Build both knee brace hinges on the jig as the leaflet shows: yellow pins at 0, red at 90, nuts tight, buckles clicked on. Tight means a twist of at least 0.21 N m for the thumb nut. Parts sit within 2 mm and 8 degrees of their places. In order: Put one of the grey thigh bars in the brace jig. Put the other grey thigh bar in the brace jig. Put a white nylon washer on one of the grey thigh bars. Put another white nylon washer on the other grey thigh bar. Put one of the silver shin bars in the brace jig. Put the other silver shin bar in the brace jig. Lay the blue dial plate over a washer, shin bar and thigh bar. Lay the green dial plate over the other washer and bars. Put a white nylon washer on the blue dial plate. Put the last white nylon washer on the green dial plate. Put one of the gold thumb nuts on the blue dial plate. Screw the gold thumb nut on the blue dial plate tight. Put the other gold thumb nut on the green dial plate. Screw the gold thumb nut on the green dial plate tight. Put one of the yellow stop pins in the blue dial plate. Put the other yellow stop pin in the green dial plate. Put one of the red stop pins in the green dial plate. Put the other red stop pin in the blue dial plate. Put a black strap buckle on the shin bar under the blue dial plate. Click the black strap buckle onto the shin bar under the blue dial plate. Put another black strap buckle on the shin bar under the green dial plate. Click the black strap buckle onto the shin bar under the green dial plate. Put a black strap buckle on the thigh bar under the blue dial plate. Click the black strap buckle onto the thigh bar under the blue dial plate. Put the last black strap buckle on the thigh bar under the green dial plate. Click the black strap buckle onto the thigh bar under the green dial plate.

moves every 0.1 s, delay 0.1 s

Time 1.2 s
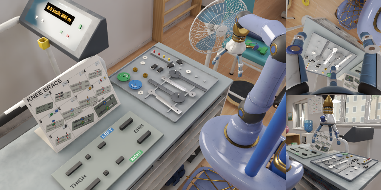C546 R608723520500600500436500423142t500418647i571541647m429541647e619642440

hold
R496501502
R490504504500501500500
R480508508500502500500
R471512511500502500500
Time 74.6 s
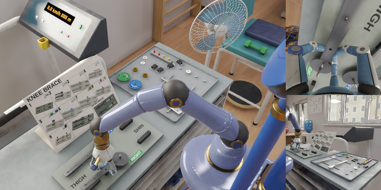C546 R462777405504599486432513572017t500469633i512506628m499505630e526670415

R500503500
hold
hold
hold
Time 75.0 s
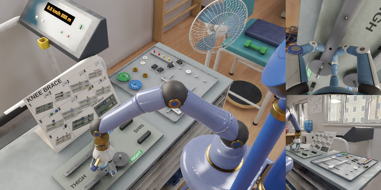C546 R462779405505599486433514573017t500469633i512506628m499505630e526671415

R500500500499499500500
R499500500499498500500
R499501501500498500500
R500502500
R500502500
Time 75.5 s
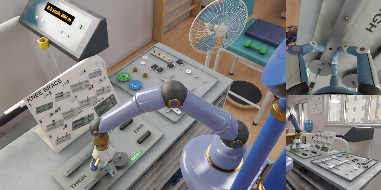C546 R462779405505599485431514571017t500469633i512506628m499505630e525672415

R500503500
R500503500
Rm503487494
hold
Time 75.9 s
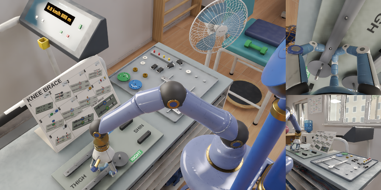C546 R462780405505599485431514571017t500469633i512506628m499505630e525672415

hold
R501500500
R501501500
hold
R500502500
R500502499
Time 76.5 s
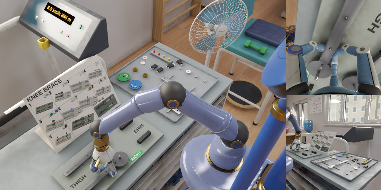C546 R462781405505599485431514571017t500469633i512506628m499505630e525672415

R500502499t500510495m507494494
R500501500m509497493
R500500500500500500500
hold
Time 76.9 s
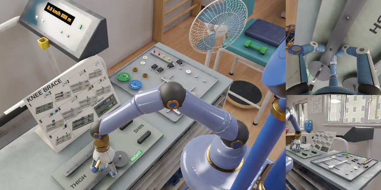C546 R462781405506599486431514571013t500471632i510507627m498501630e524673415

Rm509496492
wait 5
R498500500499501501500t500508497m510497492
hold
R499501500
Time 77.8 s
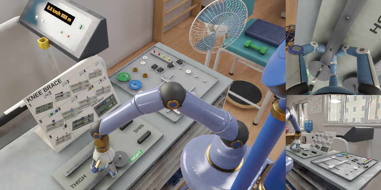C546 R462781405505599486431514571013t500471632i510507627m499502630e524673415

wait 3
Rt500505499i498498499m507498494
Rt500502499i499499499m502499498
R499500499t500500501i501500500m499500500
R501499498t500500501i501501500m499501500
R502499497t500499503i502501500m498501500
Rt500498504i503501500m498501499
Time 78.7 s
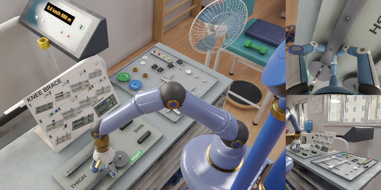C546 R462781404505599485431514571015t500471633i511508628m498503631e525672415

Rt500494508i509504501m492503500
Rt500492508i516507503m483507501
Rt500489507i517508504m475510501
R500500500500500500500t500488505i509504503m471512499
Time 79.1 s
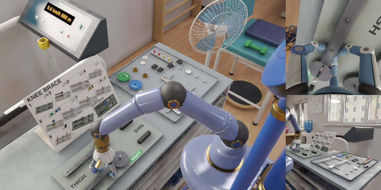C546 R462781404505599485431514571027t500470638i519512629m492508631e525672415

Rt500488504i502501502m475509499
R502503500t500492501m480505499
Rt500496498
Rm492498501
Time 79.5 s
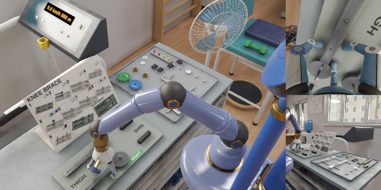C546 R461780404505599485430515570058t500461642i528516633m467522630e525672415

Rt500496500m495496502
Rt500502500m501494503
R503499500t500509497m506493503
R503497500t500511493m507493502
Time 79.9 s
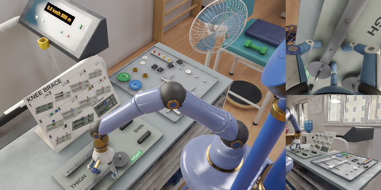C546 R462780404505599485430514570061t500458640i527516633m465522630e525672415

R504494499t500507496i496498499m509492500
R505492499t500506497i492496496m511490496
R506489500501500500500t500507498i490494495m512489495
R506486503502499501500t500506497m507491496
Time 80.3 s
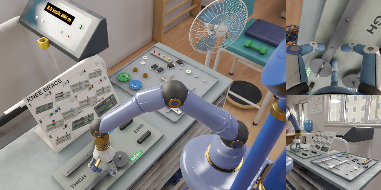C546 R463778404505599485430514570044t500469635i524514632m476519632e526671415

R506483507504496502500t500497500i507504503m493501503
R507481511506493503500t500495500m491504504
R508480513507492503500
R508481514507492503500
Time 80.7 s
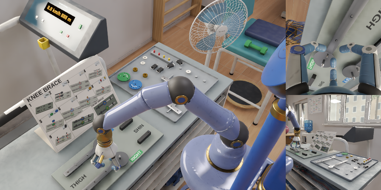C546 R465771407503600491426508566041t500470633i524514631m476514632e531665414

R506485511506493502500
R504490507505495501500
R502495503
hold
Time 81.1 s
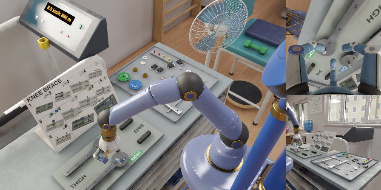C546 R468765412499600500419500559047t500469633i528516632m473515632e537660413

R500500501
hold
hold
hold
R503499506500498500500
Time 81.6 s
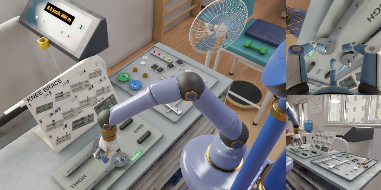C546 R468764412500600500419499558047t500469633i528516632m473515632e537660413

R507498514500496500500t500499500
R512498523500493500500t500502499i497498499m503498499
R516499530500491500500t500501499i499499500m501500500
R518499535500490500500i497498499m503499499
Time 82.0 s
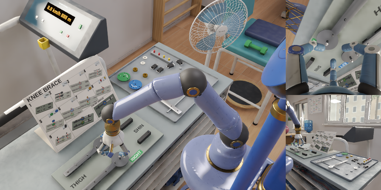C546 R472764420499600500414499552045t500469632i527515632m474515632e539658416

R520498538500490499500i500500501m500500501
R521497540500489499500i498499500m502499500
R521497541500489500500t500500501i500500501m499500501
R521497540500489500500i498499499m502499499
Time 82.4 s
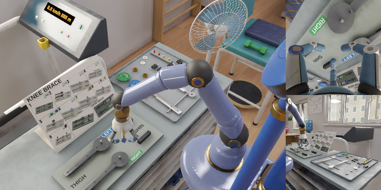C546 R480763437499600500407499537043t500469632i525514632m475514632e545655423

R521497539500489499500t500503499i495498498m504497498
R521497538501490499500t500499500i500500499m501500500
R521498538501490499500t500501500i502501501m498501501
R523498537500490500500t500500501
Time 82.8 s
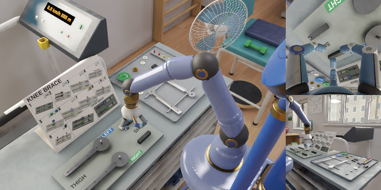C546 R489762454499600500402499522039t500470632i523513631m477513632e551652430

R525499537500490500500
R525500536501490500500
R525502535501490499500
R525502536500490499500
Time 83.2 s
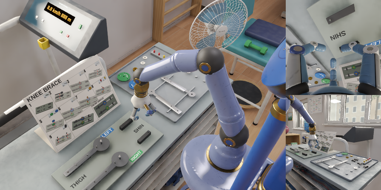C546 R499762470499600500400499506042t500471633i525515633m475514632e556651435

R524501538500490500500
R524501537500490500500
R524501535500490500500
R524502535501490500500
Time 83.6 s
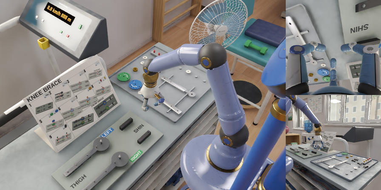C546 R510762486499600499400499490042t500471633i525515633m475514632e560652442

R525503535501490500500
R525503535501490499500
R525502536501490499500
R525501537500491500500
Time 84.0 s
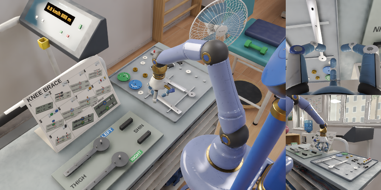C546 R520764502500600500403500475042t500471633i525515633m475514632e563654449

R525501537500491500500
R525502538501490500500
R525502537501490500500
R524502536501490500500
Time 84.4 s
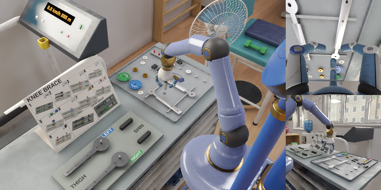C546 R531764518500600500408500461042t500471633i525515633m475514632e567657458

R523502536501490500500
R523503535500490500500
R525504535500490500500
R525504536501490500500
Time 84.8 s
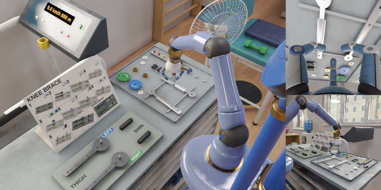C546 R541765534500600499415499447043t500471633i525515633m475514632e571663467

R525503536501490500500
R525502537501490500500
R525501537501491500500
R524502534501491500500
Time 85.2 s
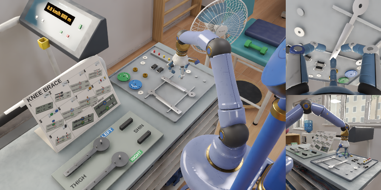C546 R552767550500600499424499435043t500471633i525515633m475514632e576671477

R522503531501492500500
R519506526501493500500
R515509521501495500500
R513511517501497500500
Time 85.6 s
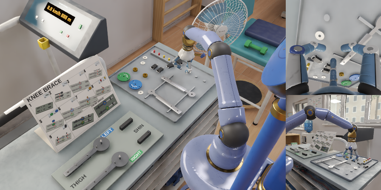C546 R561769563500600499432499426043t500471633i525515633m475514632e580681486

R512512514501498500500
R511512512500498500500
R510511511500498500500
R508508509
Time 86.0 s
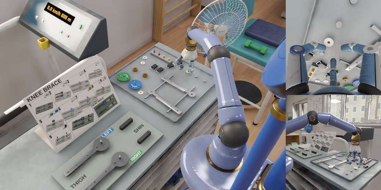C546 R566774569499600499435499424043t500471633i525515633m475514632e582690491

R506505506
hold
hold
hold
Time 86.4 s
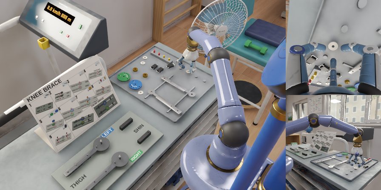C546 R568776571499600500436499424043t500471633i525515633m475514632e583694493

R500502500
R501505501
R502507501
R502507500
R502507500
